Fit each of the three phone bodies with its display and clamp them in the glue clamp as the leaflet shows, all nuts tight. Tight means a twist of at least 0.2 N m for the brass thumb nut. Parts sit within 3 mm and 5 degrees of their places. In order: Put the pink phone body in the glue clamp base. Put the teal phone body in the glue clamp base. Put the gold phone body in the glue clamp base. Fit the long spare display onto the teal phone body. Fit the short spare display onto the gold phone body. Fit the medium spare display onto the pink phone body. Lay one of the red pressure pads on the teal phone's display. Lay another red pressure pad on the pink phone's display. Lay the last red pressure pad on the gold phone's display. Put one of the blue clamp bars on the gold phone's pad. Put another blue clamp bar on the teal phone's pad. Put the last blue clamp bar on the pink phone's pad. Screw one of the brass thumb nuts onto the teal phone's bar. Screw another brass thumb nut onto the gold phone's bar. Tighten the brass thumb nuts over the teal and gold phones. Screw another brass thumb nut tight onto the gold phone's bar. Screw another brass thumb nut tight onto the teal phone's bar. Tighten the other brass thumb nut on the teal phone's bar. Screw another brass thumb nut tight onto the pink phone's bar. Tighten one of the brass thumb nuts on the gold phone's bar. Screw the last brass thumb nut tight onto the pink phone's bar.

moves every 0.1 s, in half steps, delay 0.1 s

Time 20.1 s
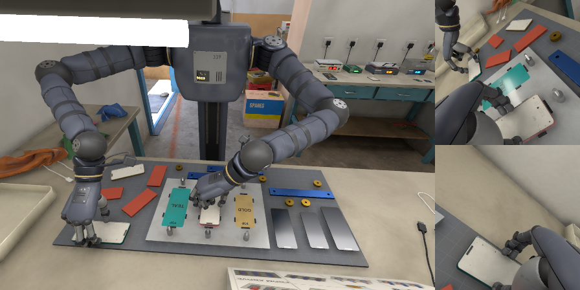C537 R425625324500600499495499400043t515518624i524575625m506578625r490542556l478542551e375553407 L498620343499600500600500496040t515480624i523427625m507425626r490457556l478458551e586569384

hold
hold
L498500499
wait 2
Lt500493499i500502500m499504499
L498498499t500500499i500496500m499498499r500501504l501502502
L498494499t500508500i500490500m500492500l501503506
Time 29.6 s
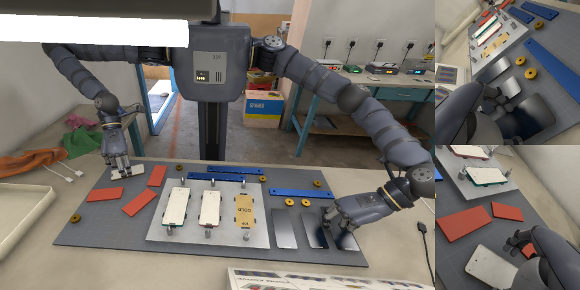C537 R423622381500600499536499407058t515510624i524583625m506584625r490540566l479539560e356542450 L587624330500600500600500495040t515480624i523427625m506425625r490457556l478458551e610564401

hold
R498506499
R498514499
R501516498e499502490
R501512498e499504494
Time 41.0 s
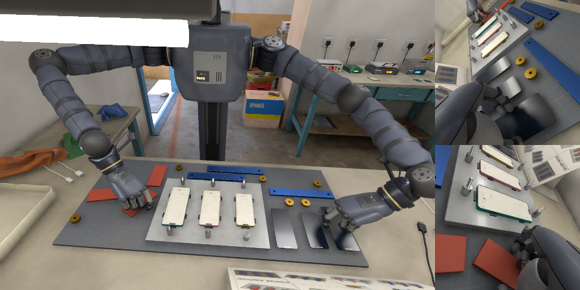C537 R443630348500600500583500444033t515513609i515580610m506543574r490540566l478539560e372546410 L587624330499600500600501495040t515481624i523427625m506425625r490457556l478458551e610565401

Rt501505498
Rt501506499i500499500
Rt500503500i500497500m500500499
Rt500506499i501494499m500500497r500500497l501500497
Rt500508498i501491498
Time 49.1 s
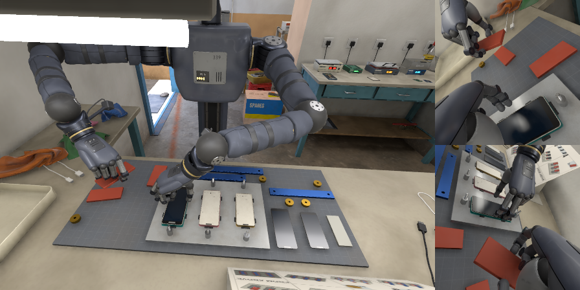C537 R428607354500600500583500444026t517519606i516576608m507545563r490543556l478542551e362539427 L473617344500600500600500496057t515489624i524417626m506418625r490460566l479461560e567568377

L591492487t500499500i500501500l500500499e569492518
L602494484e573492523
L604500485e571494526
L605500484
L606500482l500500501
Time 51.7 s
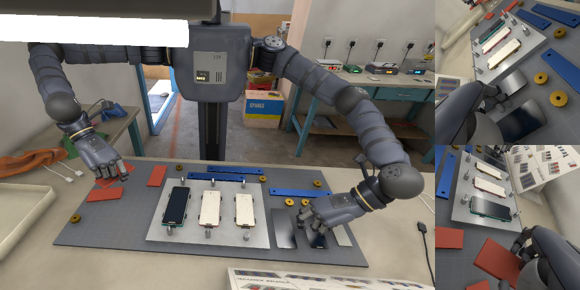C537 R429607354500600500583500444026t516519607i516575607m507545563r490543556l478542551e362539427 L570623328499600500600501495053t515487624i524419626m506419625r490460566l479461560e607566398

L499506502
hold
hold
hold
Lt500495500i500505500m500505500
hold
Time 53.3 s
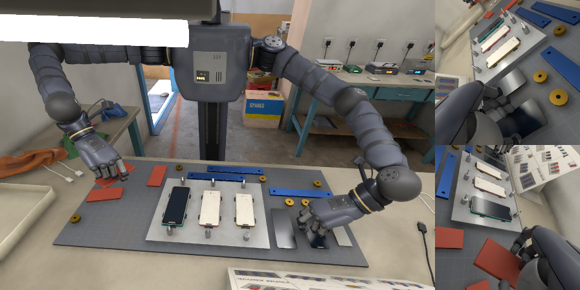C537 R428607354500600500583500444026t516519607i516575607m507545563r490543556l478542551e362539427 L569624328499600500600501495033t515477624i524429625m506428625r490460562l479461556e607566398

Lt500493499m500505499r500499497l500499498
Lt501492499i499504500l500500498
Li500503499r500499497l500500498
Ll500499498
Lt501492498r499499498
Rt501506499 Ll500499499
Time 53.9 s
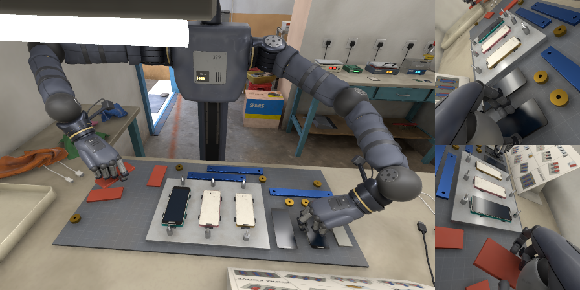C537 R428607354500600500583500444026t516519607i516575607m507545563r490543556l478542551e362539427 L569624328499600500600501495032t515477624i524431625m506428625r490459557l479459552e607566398

hold
Lr500499499l500499499
hold
L500500500
L499492502
L487484506
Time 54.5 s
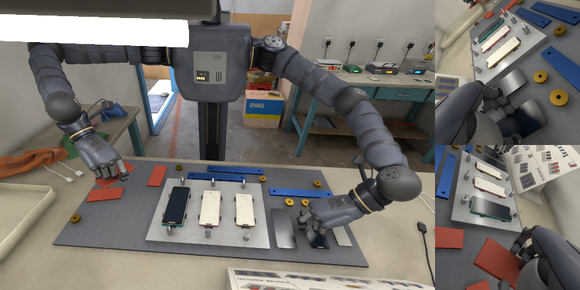C537 R429607354500600500583500444026t516519607i516575607m507545563r490543556l478542551e362539427 L569624328499600500600501495032t515477624i524431625m506429625r490457556l478458551e607566398

L466476512e510486504
L444476517
L426478519
L414482524
L409484528
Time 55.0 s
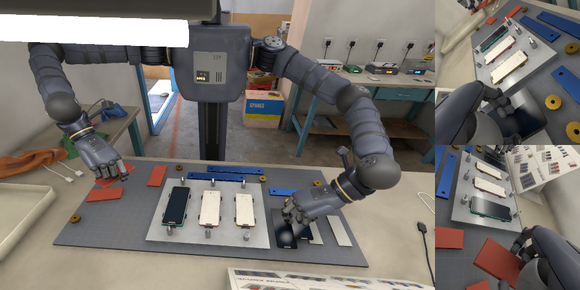C537 R429607354500600500583500444026t516519607i516575607m507545563r490543556l478542551e362539427 L556619331500600500600500495032t515477624i524431625m507428625r490457556l478458551e608564399

L408486529
L405490530e485498486
L408496529
L415500526500498500500
L432506521
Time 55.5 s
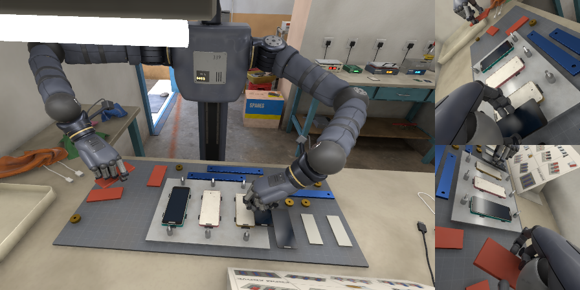C537 R429607354500600500583500444026t516519607i516575607m507545563r490543556l478542551e362539427 L532616338500600500600500495032t515477624i524431625m507428625r490457556l478458551e605565396

L453514515
L474514507
hold
hold
hold
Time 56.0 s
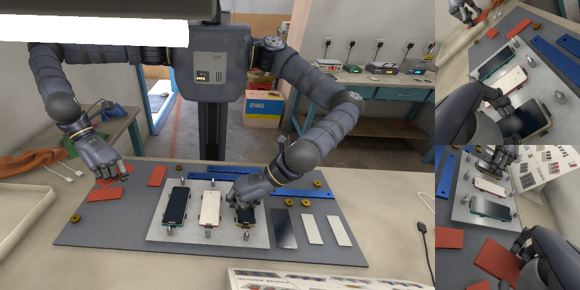C537 R429607354500600500583500444026t516519607i516575607m507545563r490543556l478542551e362539427 L523619341500600500600500496032t515477624i524431625m507428625r490457556l478458551e601567393

L501502503498500499500
L500506504499500497500
L498506503499500497500
L499504502
L499504502
L502504501
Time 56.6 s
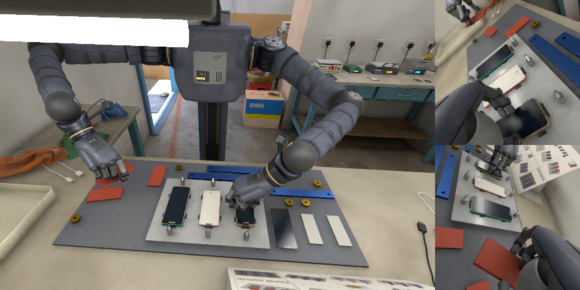C537 R429607354500600500583500444026t516519607i516575607m507545563r490543556l478542551e362539427 L522620341501600500600499496032t515477624i524431625m507428625r490457556l478458551e601567393

L498504499501500498500
hold
L497500498500500500500
L497500498499500502500
L497502498500500504500
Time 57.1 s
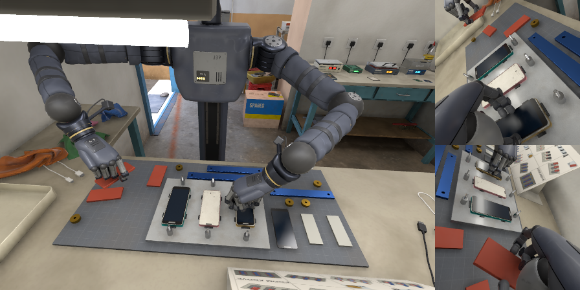C537 R429607354500600500583500444026t516519607i516575607m507545563r490543556l478542551e362539427 L522621341502600500600498496032t515477624i524431625m507428625r490457556l478458551e600567393

L497502498
hold
hold
L500500500
L500502500
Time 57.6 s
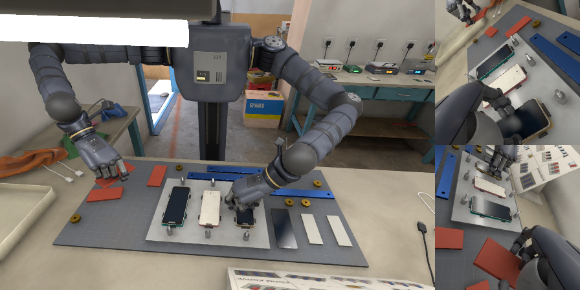C537 R429607354500600500583500444026t516519607i516575607m507545563r490543556l478542551e362539427 L522621341500600500600500496032t516478624i524432624m507430625r490457556l478458551e600568393

L501502503
L501504503
L503504502
L503504502
L503504502
L505504503
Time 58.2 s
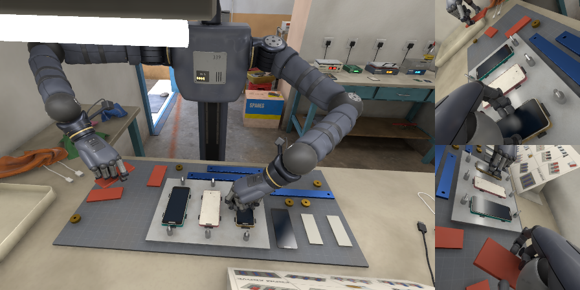C537 R428607354500600500583500444026t516519607i516575607m507545563r490543556l478542551e362539427 L522621341500600500600500496032t515478624i523432624m506429625r490457556l478458551e601568393

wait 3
L502504501t500493499i500501500m500503499
L500502500t501500500i500496501m500498500r500501502l500500502
L498498499t500508501i500489501m500492501r500502507l501503505
L498494499t500511501i500488501m500490501r500502505l501503507
L500484500i500491500m500492500
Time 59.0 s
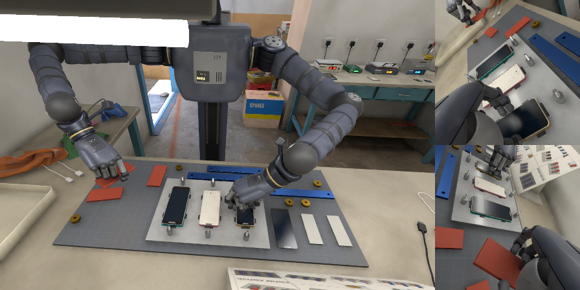C537 R429607354500600500583500444026t516519607i516575607m507545563r490543556l478542551e362539427 L522621341500600500600500496042t515481624i524424626m506423626r490459561l478460555e601568394

L499478502r500500502l500500504
L499484502l500500502
L500494500r500500502
Lr500500502
Lr500500502
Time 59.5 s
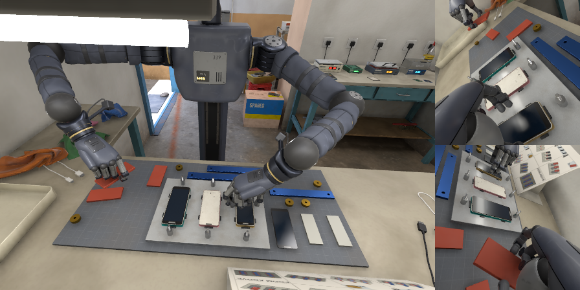C537 R429607354500600500583500444026t516519607i516575607m507545563r490543556l478542551e362539427 L522617341500600500600500496055t515488625i524418625m506418625r490460564l478461560e601567393

L503498499t500501500i500499500m500499500r500500502
L516490494
L537484483e511488505
L563492469e515486507
L584504456e514492509
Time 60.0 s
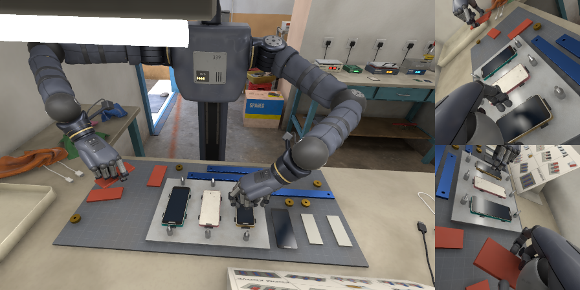C537 R428607354500600500583500444026t516519607i516575607m507545563r490543556l478542551e362539427 L527615339500600500600500496057t515489625i524417625m506417625r490460566l478461560e602566394

L590516455e509500508
L582524460500502500500e502504504
L560528469500502500500e497506501
L537528483
L516520494
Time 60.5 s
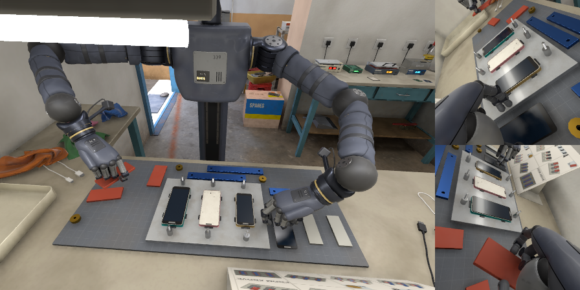C537 R429607354500600500583500444026t516519607i516575607m507545563r490543556l478542551e362539427 L547621329499600500600501495057t515489625i524417625m506417625r490460566l478461560e604565395

hold
hold
L500498500
L500500500
L500506500
L500514500500502500500
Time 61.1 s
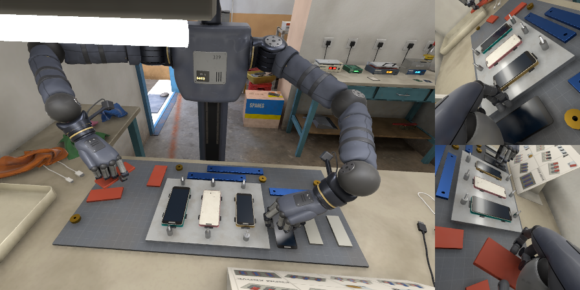C537 R429607354500600500583500444026t516519607i516575607m507545563r490543556l478542551e362539427 L549622329500600500600500495057t515489625i524417625m506417625r490460566l478461560e603566395

L502514501
L502510501
hold
L500502500
hold
hold
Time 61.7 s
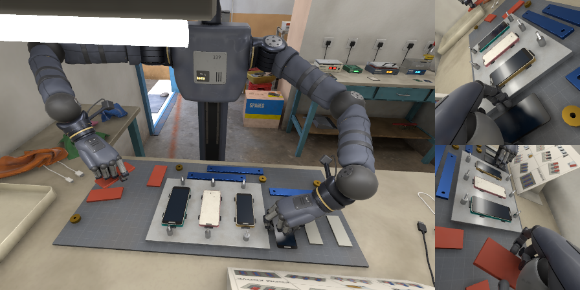C537 R429607354500600500583500444026t516519607i516575607m507545563r490543556l478542551e362539427 L549625329500600500600500494057t515489625i524417625m506417625r490460566l478461560e603568395

Lt500496500i500504500m500504500
Li500505500m500505500
Lt500496500i500505500m500505500
Lt500496500i500505500m500505500
Lt500500499i500501500m500501500
Lt500495499i500502499m500501499r500500499l501500499
Lt500492499m500502499r500500497l501500498
Li500502500l501500497
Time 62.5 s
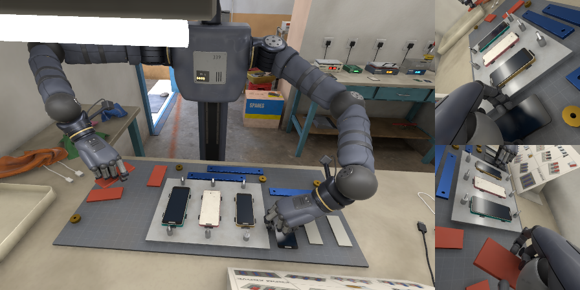C537 R429607354500600500583500444026t516519607i516575607m507545563r490543556l478542551e362539427 L549625329500600500600500494047t515485624i524423625m506422625r490460566l479461559e603568395

Li500504500m500504499r500500497
Lm500504500r500500497l500500498
Ll500499498
Lt501493500i499504500m500503500r500499498
Lm500504500l500499499
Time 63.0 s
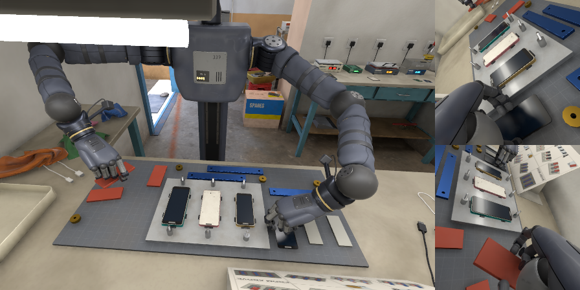C537 R429607354500600500583500444026t516519607i516575607m507545563r490543556l478542551e362539427 L549625329500600500600500494043t515482624i524424625m507424625r490460561l479460555e603567395

Lt500493499
Lt500493499i500504500m500504500l500500499
Lt500493499i500505499m500505499r500499499l500500499
Lt500492499r500499498l500499498
L503504499t500491498i500504499m499506498r500499498
L502494501t501490498r500499498l500499498
L497480501
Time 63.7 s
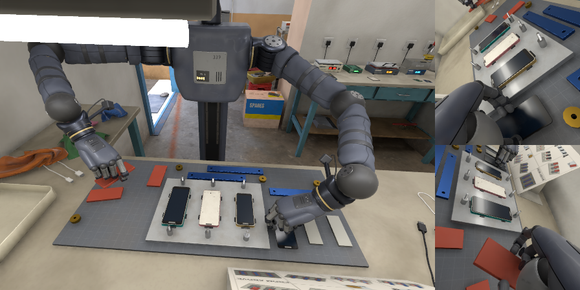C537 R429607354500600500583500444026t516519607i516575607m507545563r490543556l478542551e362539427 L549624329500600500600500494036t515479624i523429625m507426625r490458559l478459553e603567395

L482458503r499499498
L461444509
L432448521
L409458528e488484485
L395472531
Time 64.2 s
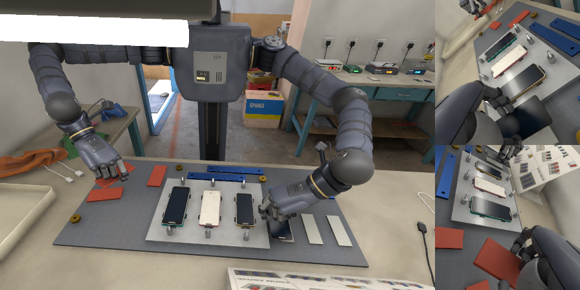C537 R429607354500600500583500444026t516519607i516575607m507545563r490543556l478542551e362539427 L541614331500600500600500494036t515479624i523429625m506426625r490457556l478458551e603564394

L391482530
L388496531
L391508530e453504470
L399522528
L411530524
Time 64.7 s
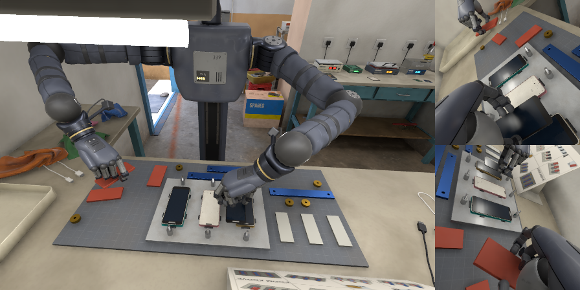C537 R429607354500600500583500444026t516519607i516575607m507545563r490543556l478542551e362539427 L512611338500600500600500494036t515479624i523429625m506426625r489457556l478458551e593564387

L438538520
L466536512
L490524505
hold
L500500500
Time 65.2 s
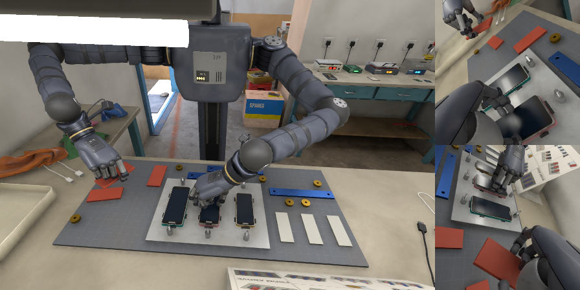C537 R429607354500600500583500444026t516519607i516575607m507545563r490543556l478542551e362539427 L497620342500600500600500494036t515479624i523429625m506426625r489457556l478458551e585568384

hold
hold
hold
L502502501501498498500
L502504501502498497500
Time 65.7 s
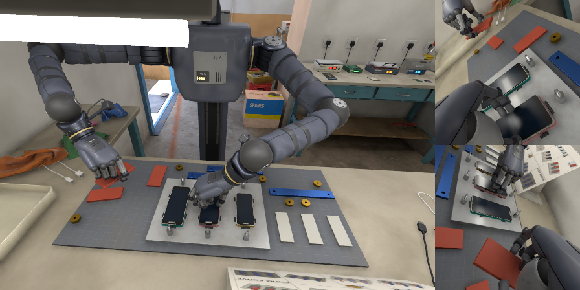C537 R429607354500600500583500444026t516519607i516575607m507545563r490543556l478542551e362539427 L497620342500600500600500494036t515479624i523429625m506426625r489457556l478458551e585569384

L500504500500500496500
hold
L497502498
L495500497
hold
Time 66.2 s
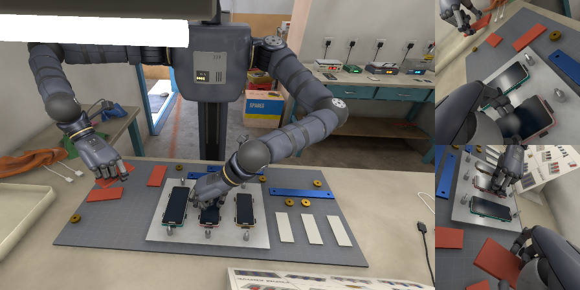C537 R429607354500600500583500444026t516519607i516575607m507545563r490543556l478542551e362539427 L497621342502600501600498495036t515479624i523429625m506427625r489457556l478458551e584568383

L497498498501500503500
L497500498500500504500
L497500498498500503500
L497500501
hold
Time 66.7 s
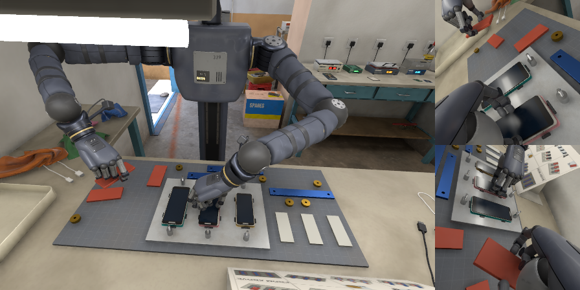C537 R429607354500600500583500444026t516519607i516575607m507545563r490543556l478542551e362539427 L496620342500600500600500495036t516479624i523430625m506427625r489457556l478458551e584569383

hold
hold
L503498502500498500500
L507494504501496498500
L505496503500496496500
L502500501
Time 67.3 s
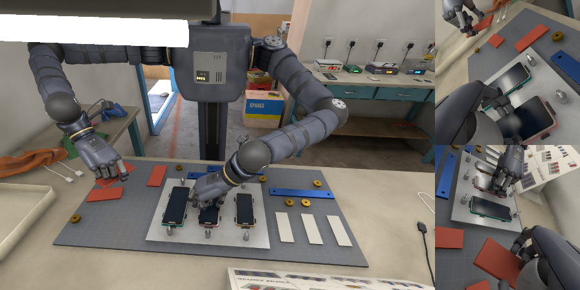C537 R429607354500600500583500444026t516519607i516575607m507545563r490543556l478542551e362539427 L497620342501600500600499496036t515479624i523430625m506427625r489457556l478458551e585569384

L500504500
L500504500
L498504499
hold
L498502496
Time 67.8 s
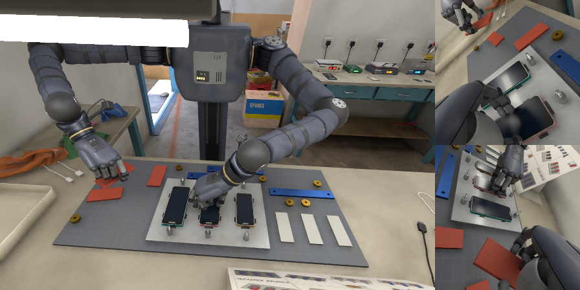C537 R429607354500600500583500444026t516519607i516575607m507545563r490543556l478542551e362539427 L497621342502600500600498497036t515479624i523430625m506427625r489457556l478458551e584568383

L498500496501500503500
L498500496500500504500
L497500498
hold
L497500498499500502500
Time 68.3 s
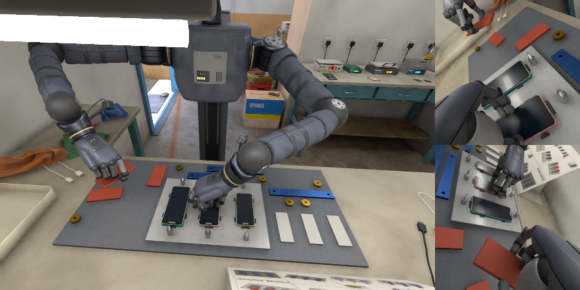C537 R429607354500600500583500444026t516519607i516575607m507545563r490543556l478542551e362539427 L497621342501600500600499497036t517479624i523430625m506427625r489457556l478458551e584569384

L496500500
Lm500505499l500500499
hold
L497500501
L499502502
L499504502
L501506503
L502506504
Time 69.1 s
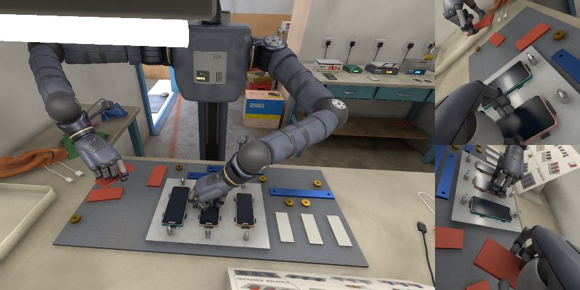C537 R429607354500600500583500444026t516519607i516575607m507545563r490543556l478542551e362539427 L497621342500600500600500497036t517480624i523430624m506428625r489457556l478458551e585569384

L502506504
L502506504
L504506505
hold
hold
